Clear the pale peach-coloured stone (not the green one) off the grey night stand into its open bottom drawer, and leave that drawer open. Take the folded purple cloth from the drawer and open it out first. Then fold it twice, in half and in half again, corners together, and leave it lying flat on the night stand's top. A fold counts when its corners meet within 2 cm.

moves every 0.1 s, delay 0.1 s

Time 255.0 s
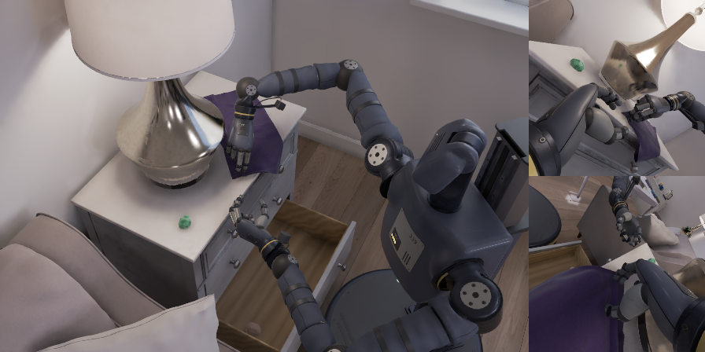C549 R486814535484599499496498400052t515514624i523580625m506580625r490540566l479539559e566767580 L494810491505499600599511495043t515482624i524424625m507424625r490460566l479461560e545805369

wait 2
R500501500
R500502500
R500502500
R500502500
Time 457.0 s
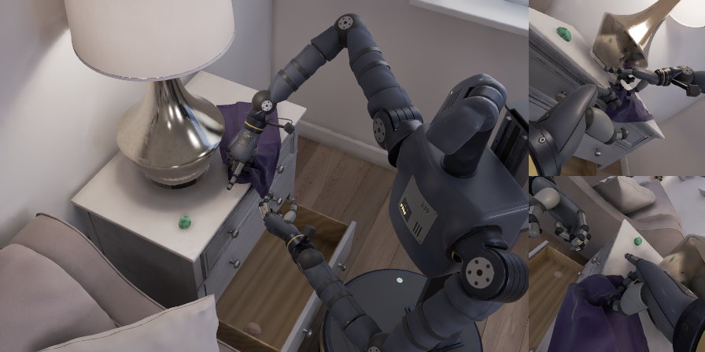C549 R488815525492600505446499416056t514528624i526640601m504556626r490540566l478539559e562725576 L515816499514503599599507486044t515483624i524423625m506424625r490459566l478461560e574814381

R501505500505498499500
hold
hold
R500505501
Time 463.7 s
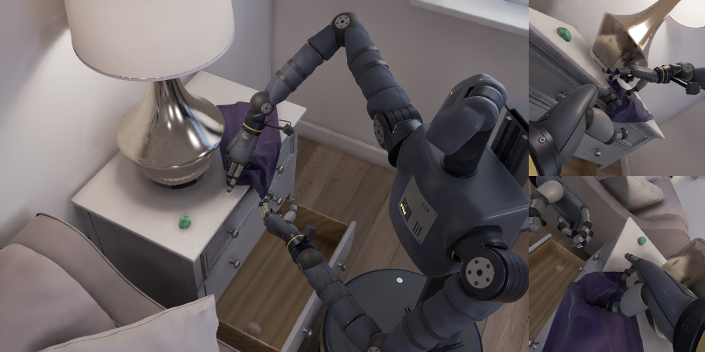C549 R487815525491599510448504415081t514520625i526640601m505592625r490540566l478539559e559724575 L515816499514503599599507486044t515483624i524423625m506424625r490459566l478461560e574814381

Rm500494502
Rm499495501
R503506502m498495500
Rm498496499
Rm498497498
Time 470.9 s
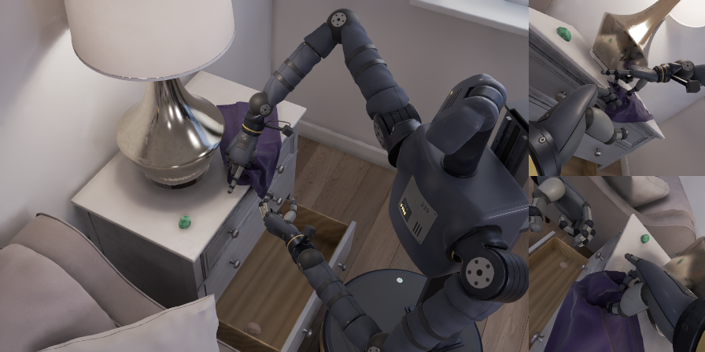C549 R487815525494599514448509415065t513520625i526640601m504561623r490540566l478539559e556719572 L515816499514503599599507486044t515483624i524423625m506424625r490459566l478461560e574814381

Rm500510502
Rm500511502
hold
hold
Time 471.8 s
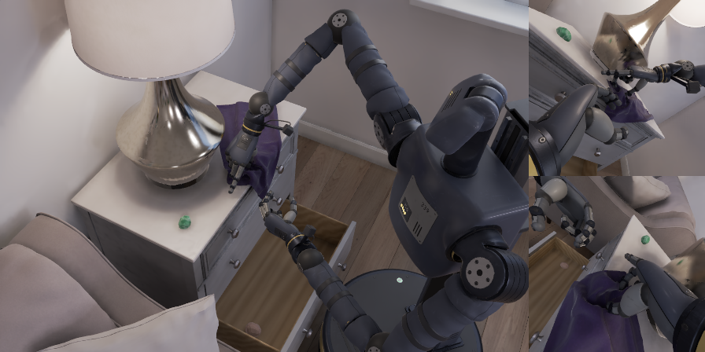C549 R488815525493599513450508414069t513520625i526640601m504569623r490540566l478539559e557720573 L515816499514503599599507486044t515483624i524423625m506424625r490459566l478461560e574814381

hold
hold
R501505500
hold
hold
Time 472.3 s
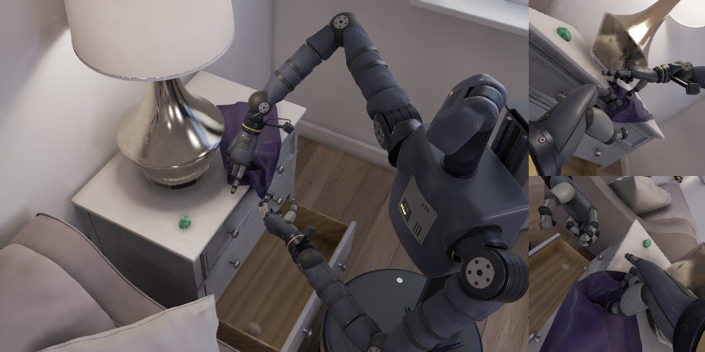C549 R488815525493599512454507411070t513520625i526640601m504570624r490540566l478539559e558723575 L515816499514503599599507486044t515483624i524423625m506424625r490459566l478461560e574814381

Rm500509500
hold
Rm500510500
Rm500511501
Rt501500500m500511501
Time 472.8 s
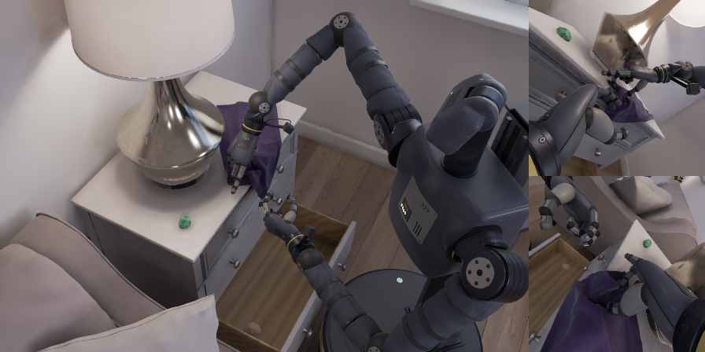C549 R488815525493599512454507411073t513520625i526640601m504576623r490540566l478539559e558723574 L515816499514503599599507486044t515483624i524423625m506424625r490459566l478461560e574814381

Rm500511501
Rm500513501
Rm501514501
Rm501514501
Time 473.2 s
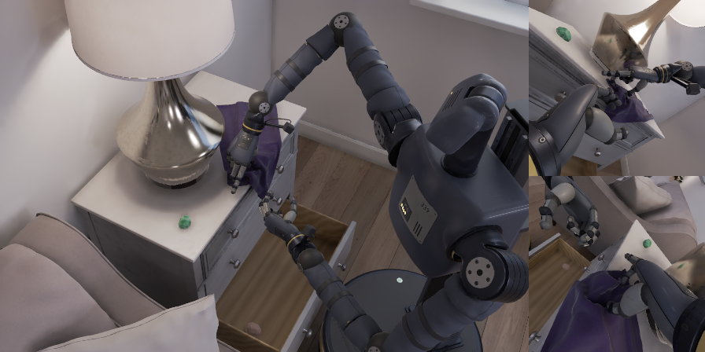C549 R488815525493599512454507411075t513521625i526640601m504582622r490540566l478539559e558723575 L515816499514503599599507486044t515483624i524423625m506424625r490459566l478461560e574814381

Rm501514501
Rm500512501
Rm499509501
hold
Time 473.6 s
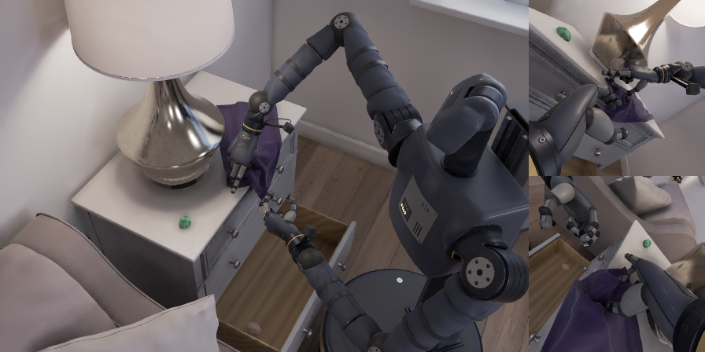C549 R488815525492599511454507411078t513522625i526640601m504588622r490540566l478539559e558723575 L515816499514503599599507486044t515483624i524423625m506424625r490459566l478461560e574814381

hold
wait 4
R503504503
R506504506
R508505507m501494502
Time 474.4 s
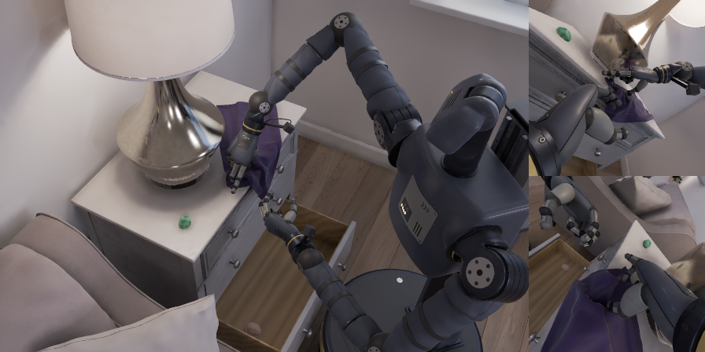C549 R488815525492599511454507411078t513522625i526640601m504591622r490540566l478539559e559723575 L515816499514503599599507486044t515483624i524423625m506424625r490459566l478461560e574814381

R509505506m502492502
R509505507m502493502
R509505508
R509505508
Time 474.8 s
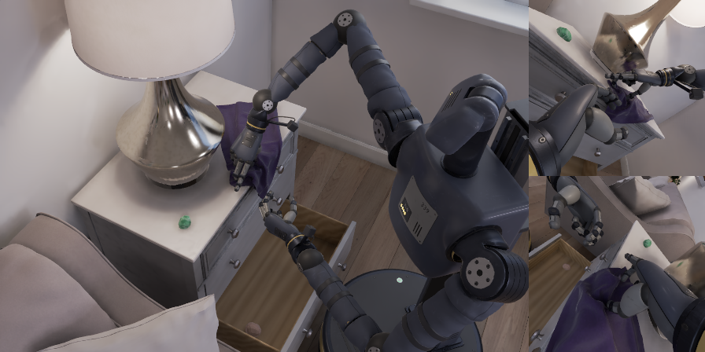C549 R491815527492599511454506411078t513522625i526640601m504588623r490540566l478539559e561721575 L515816499514503599599507486044t515483624i524423625m506424625r490459566l478461560e574814381

R509505507 L499500500
R506505505
hold
hold
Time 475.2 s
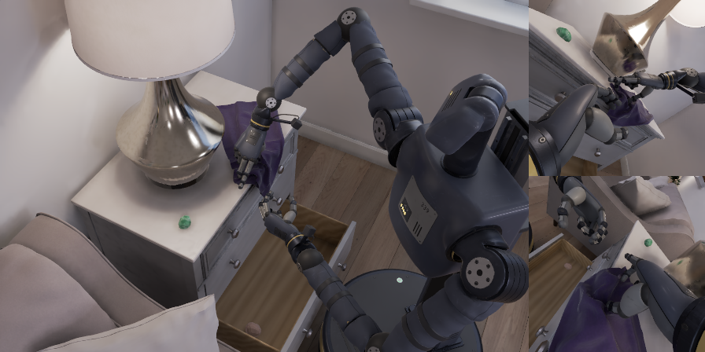C549 R493815529492599511454506411078t513521625i526640601m504588623r490540566l478539559e564720575 L515816499514503599599507486044t515483624i524423625m506424625r490459566l478461560e574814381

hold
R503505503
R503503503
R502499502
R501495502m501497501
R501490501m501497501
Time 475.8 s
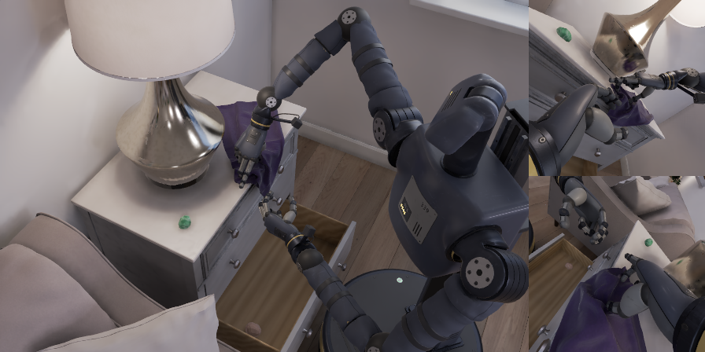C549 R494815530492599511454506411078t514521625i526640601m505587624r490540566l478539559e564719575 L515816499514503599599507486044t515483624i524423625m506424625r490459566l478461560e574814381

R499487502500496501500 L501500500
R497488505500490503500
R495491508499486503500
R496495506499490502500
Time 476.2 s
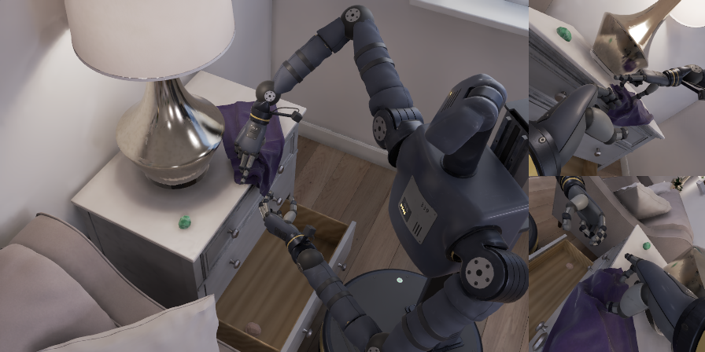C549 R493810531490599511461506408077t514521625i526640601m506584625r490540566l478539559e566719576 L515816499514503599599507486044t515483624i524423625m506424625r490459566l478461560e574814381

hold
hold
hold
hold
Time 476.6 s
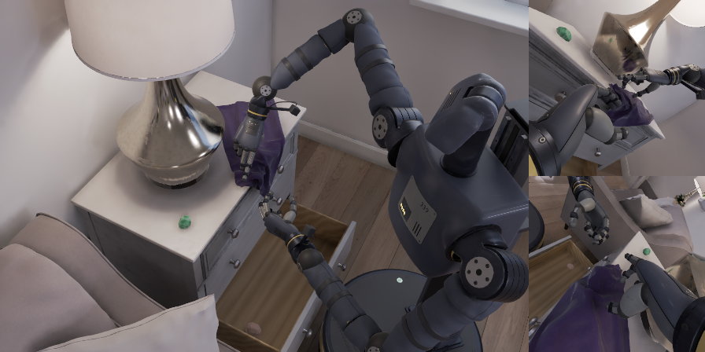C549 R492809532487599509469504405077t514520625i526640601m506584625r490540566l478539559e567722577 L515816499514503599599507486044t515483624i524423625m506424625r490459566l478461560e574814381

R500500500m499495501
Rm498491501
Rm498491500
hold
hold
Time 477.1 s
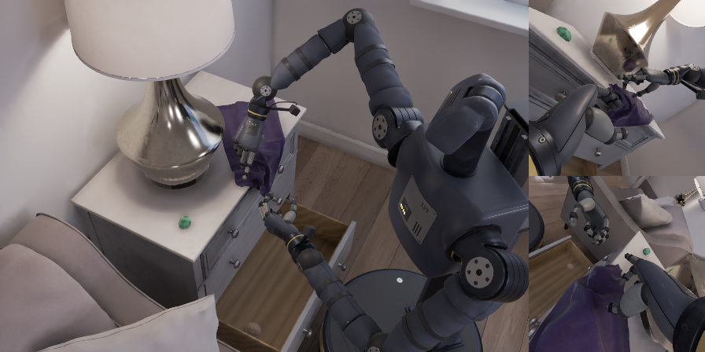C549 R492809532487599509469504405073t514520625i526640601m504576626r490540566l478539559e567722577 L515816499514503599599507486044t515483624i524423625m506424625r490459566l478461560e574814381

hold
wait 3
R499499500500492502500
R498498499500485505500
R498498499500482505500
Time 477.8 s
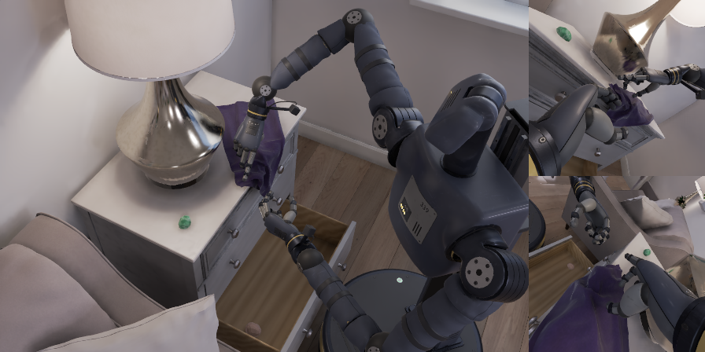C549 R492809532486599508474504404072t514520625i526640601m504574625r490540566l478539559e567723577 L515816499514503599599507486044t515483624i524423625m506424625r490459566l478461560e574814381

R498499499500482505500
R497500499500483505500
R497501499500483505500
R496502498500482505500
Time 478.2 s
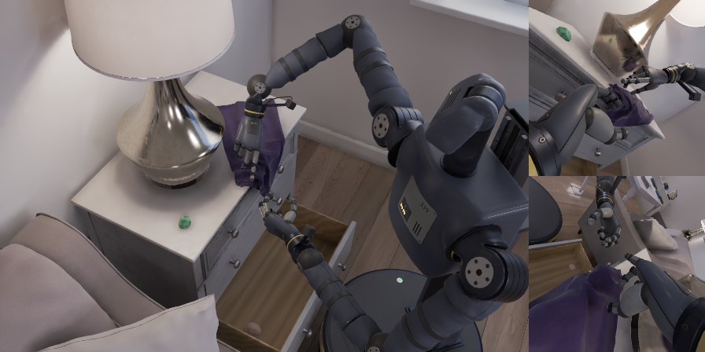C549 R491808532476597503500503400072t514520625i526640601m504574625r490540566l478539559e566728579 L515816499514503599599507486044t515483624i524423625m506424625r490459566l478461560e574814381

R495503498500482505500
R494503499500482505500
R494504499500483505500
R494504498500483505500
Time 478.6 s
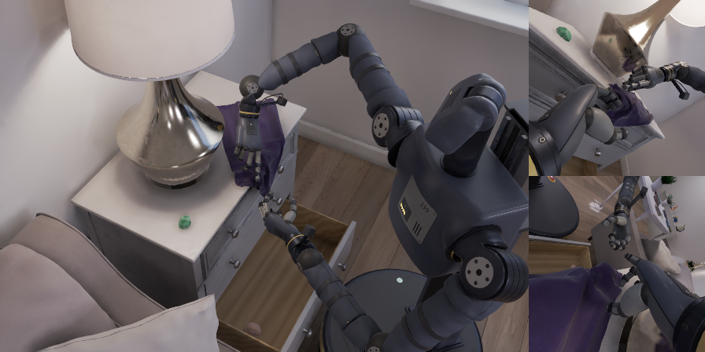C549 R488809531469595495527504404072t514520625i526640601m504574625r490540566l478539559e563736579 L515816499514503599599507486044t515483624i524423625m506424625r490459566l478461560e574814381

R494505498500484505500
R496507499500490503500
R499509499
R501509500
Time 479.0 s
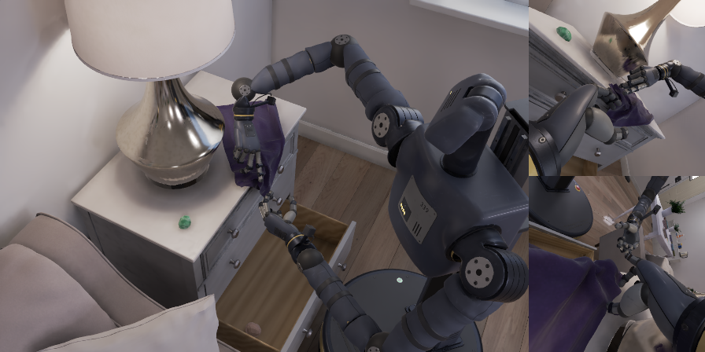C549 R486812530464593487547506412072t514520625i526640601m504574625r490540566l478539559e560745578 L515816499514503599599507486044t515483624i524423625m506424625r490459566l478461560e574814381

R501507500
hold
R500501500
hold
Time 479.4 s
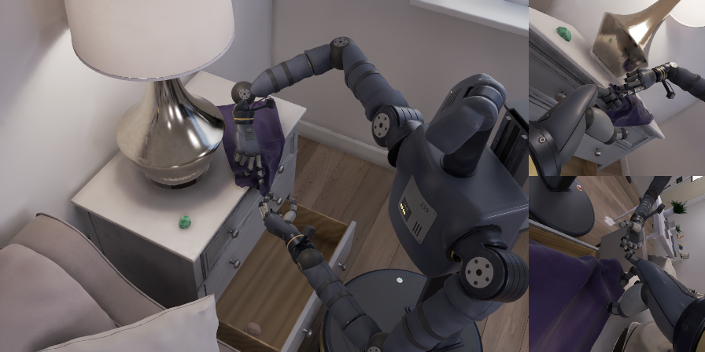C549 R486814530464593488547506412072t514520625i526640601m504574625r490540566l478539559e560746578 L515816499514503599599507486044t515483624i524423625m506424625r490459566l478461560e574814381

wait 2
R500502499501500501500
R500504499
R500504500
R500505500
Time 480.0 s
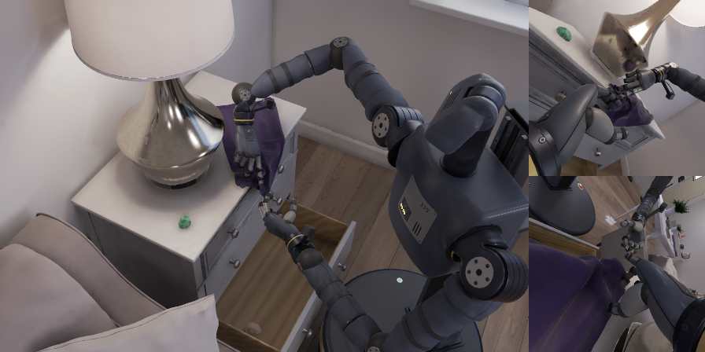C549 R486815530463592488547508412072t514520625i526640601m504574625r490540566l478539559e560746578 L515816499514503599599507486044t515483624i524423625m506424625r490459566l478461560e574814381

hold
Rm501500501
Rm502500501
R499505501m502500502
Rm502501502
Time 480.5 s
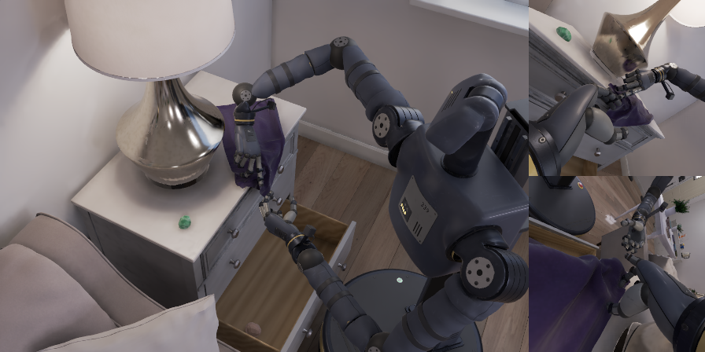C549 R486815530463592488547508412072t513520625i526640601m504573625r490540566l478539559e560746578 L515816499514503599599507486044t515483624i524423625m506424625r490459566l478461560e574814381

hold
R500506501m501502502
Rm500503502
Rm498504502
R500505502500500499500m498505502
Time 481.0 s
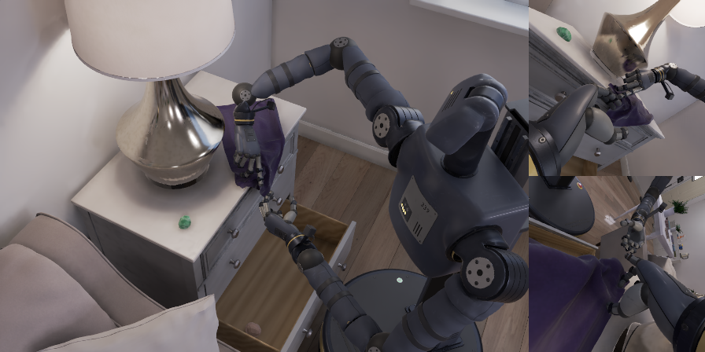C549 R486815529463592488547507412072t513520625i526640601m505573625r490540566l478539559e560746578 L515816499514503599599507486044t515483624i524423625m506424625r490459566l478461560e574814381

R499505501500500498500m497506502 L499500500
Rm498507501
R499505500m500506501
Rm503505500
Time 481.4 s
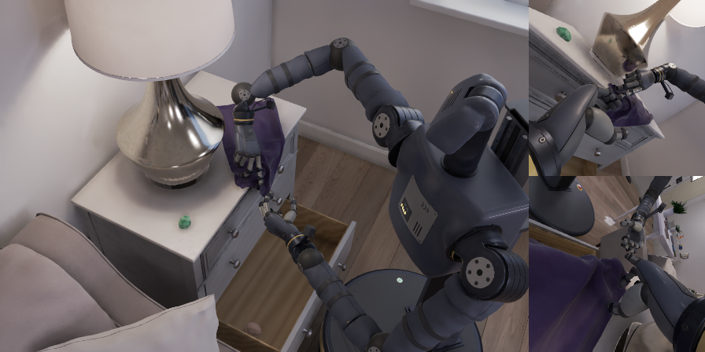C549 R486815530464592487547507412072t512521625i526640601m502576626r490540566l478539559e559747578 L515816499514503599599507486044t515483624i524423625m506424625r490459566l478461560e574814381

hold
R500505500500500499500
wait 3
Rt499500500m500508500
Rt499500500m500511500
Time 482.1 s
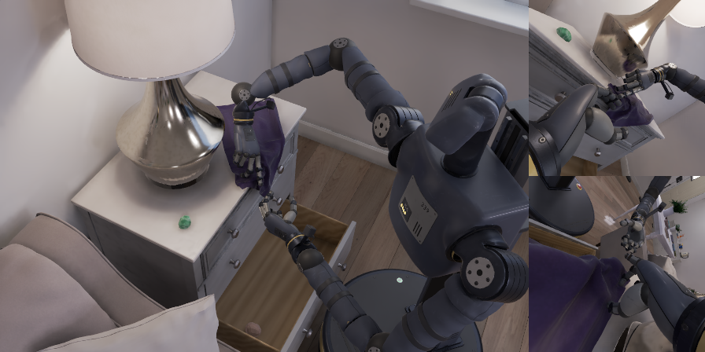C549 R485815530464592488547506412072t513521625i526640601m504577625r490540566l478539559e559747578 L515816499514503599599507486044t515483624i524423625m506424625r490459566l478461560e574814381

Rt501500500m500512501
Rt501500500m501514501
Rm501514501
R501505499m502514500
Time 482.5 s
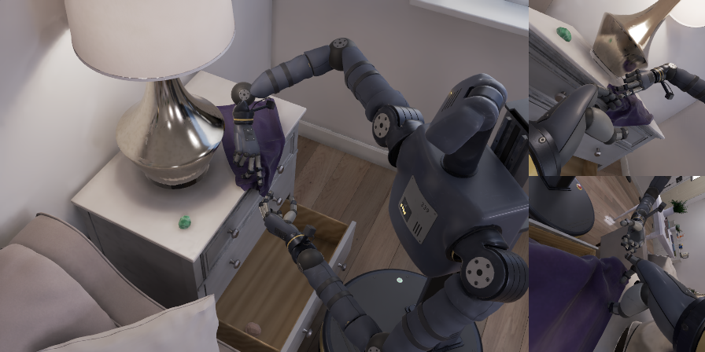C549 R485815530464592487547506412075t512522624i526640601m504585624r490540566l478539559e559747578 L515816499514503599599507486044t515483624i524423625m506424625r490459566l478461560e574814381

Rm502513500
hold
hold
hold
hold
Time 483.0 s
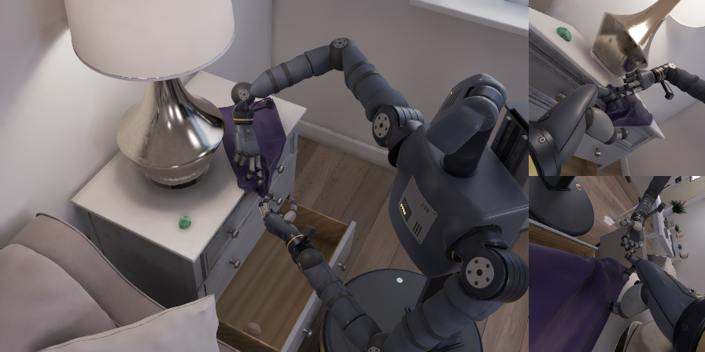C549 R485815530464592487547506412079t512522624i526640601m505593624r490540566l478539559e559747578 L515816499514503599599507486044t515483624i524423625m506424625r490459566l478461560e574814381

R500505503501501499500
R499505507
R499506509501501500500
R500506510501502500500
R499505511
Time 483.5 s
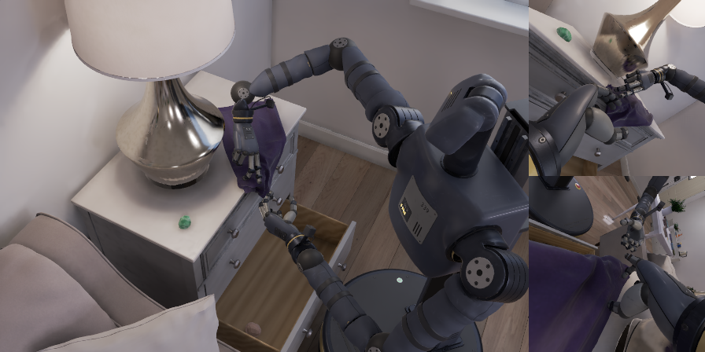C549 R485815532464592487546505411082t512523624i526640601m504600623r490540566l478539559e560746578 L515816499514503599599507486044t515483624i524423625m506424625r490459566l478461560e574814381

R499505512502501499500
R498506512502502499500
R498506512
R498505512501502500500
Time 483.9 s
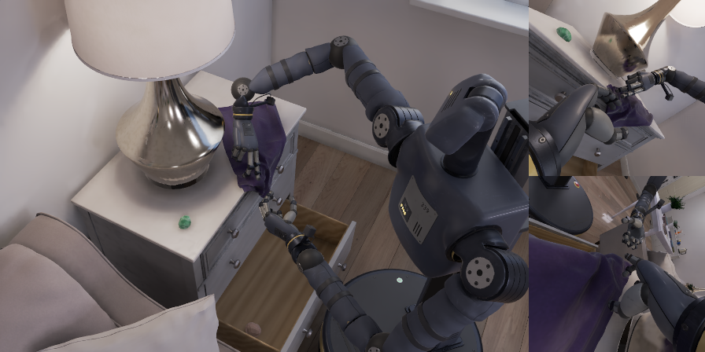C549 R484816536464593488543505410084t511524624i526640601m504605623r490540566l478539559e560745578 L515816499514503599599507486044t515483624i524423625m506424625r490459566l478461560e574814381

R498505512501502500500
R499506512502502500500m501494501
R499506511502502499500m501493501
R499505508m501492502
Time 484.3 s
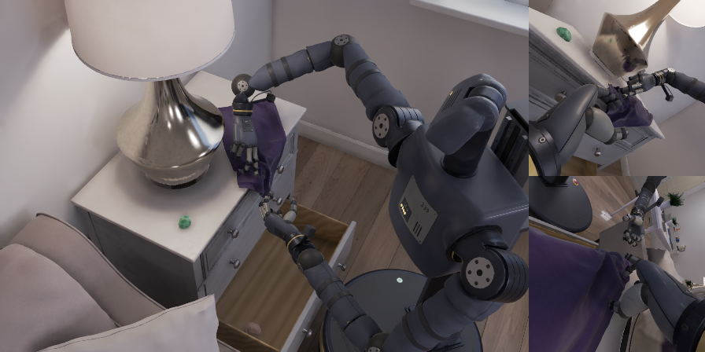C549 R484816540464592489541505409084t511524624i526640601m504605623r490540566l478539559e560744579 L515816499514503599599507486044t515483624i524423625m506424625r490459566l478461560e574814381

hold
hold
hold
hold
R500506502501500500500
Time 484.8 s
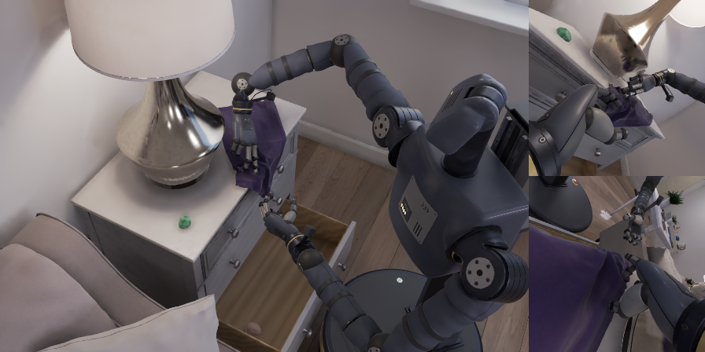C549 R484815542464593489540505409084t511523624i526640601m504603624r490540566l478539559e560744579 L515816499514503599599507486044t515483624i524423625m506424625r490459566l478461560e574814381

R499507503500500500500
R499508503499500499500
R499507502m501494501
Rt502497501
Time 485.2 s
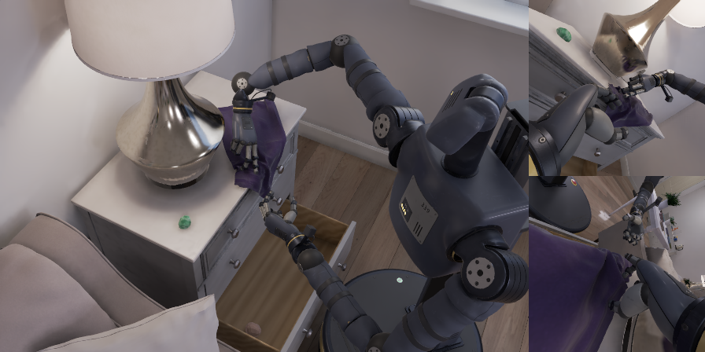C549 R484816542464592487540503408081t511524624i526640601m504600625r490540566l478539559e560744579 L515816499514503599599507486044t515483624i524423625m506424625r490459566l478461560e574814381

Rt502496501m500496501
hold
Rt502495501
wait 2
Rt498485500m500501500
Rt496480501m500501500
Rt495480500
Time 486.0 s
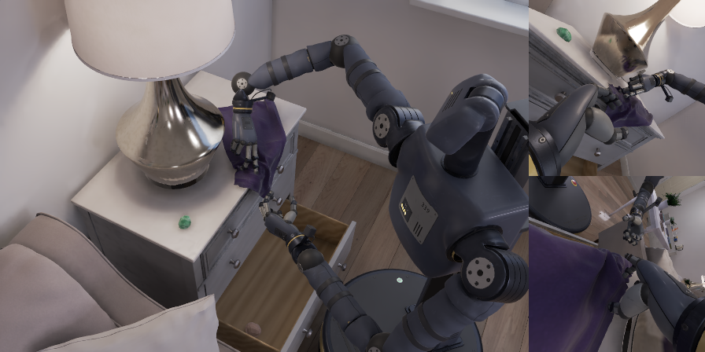C549 R484816542464593487540503409089t509516625i526640601m503600624r490540566l478539559e560744579 L515816499514503599599507486044t515483624i524423625m506424625r490459566l478461560e574814381

Rt496485499m500499501
Rt497486497
Rt499490498
Rt500496499
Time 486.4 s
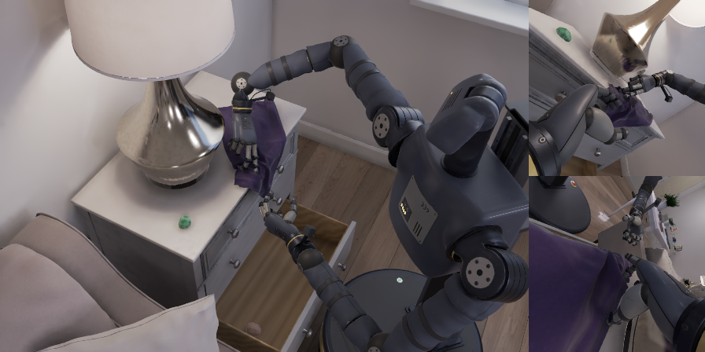C549 R483816542465593486541502409096t504495623i526640601m503601624r490540566l478539559e560745578 L515816499514503599599507486044t515483624i524423625m506424625r490459566l478461560e574814381

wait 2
R499505501
R499505504
R498505505
R497505506
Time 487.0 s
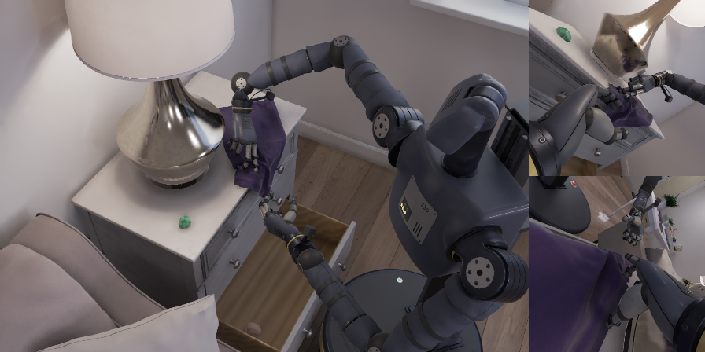C549 R483816543465593486541502409096t504493623i526640601m503602624r490540566l478539559e560745578 L515816499514503599599507486044t515483624i524423625m506424625r490459566l478461560e574814381

R497504507
R497504507
R498504507
R498504507
